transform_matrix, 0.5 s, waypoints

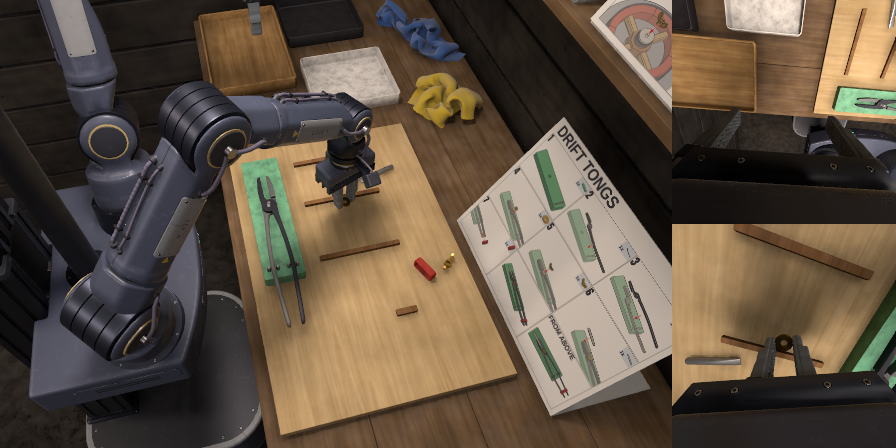R 489 24 57, 0 0 -100, -92 -38 0, 21. L 378 361 288, 0 0 -100, 0 -100 0, 110. Base. Camera 295 -640 927, 15 56 -81, 97 -25 1
right matrix: 0.382 -0.924 0.000 0.489 -0.924 -0.382 -0.004 0.024 0.003 0.002 -1.000 0.057; gripper: 0.021
left matrix: 1.000 0.000 -0.002 0.378 0.000 -1.000 -0.002 0.361 -0.002 0.002 -1.000 0.288; gripper: 0.110
base: 0.000 0.000 0.000

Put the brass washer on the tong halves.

right matrix: 0.382 -0.924 0.000 0.443 -0.924 -0.382 -0.004 0.029 0.004 0.002 -1.000 0.086; gripper: 0.000
left matrix: 1.000 0.000 -0.001 0.378 0.000 -1.000 -0.001 0.361 -0.001 0.001 -1.000 0.288
base: 0.000 0.000 0.001
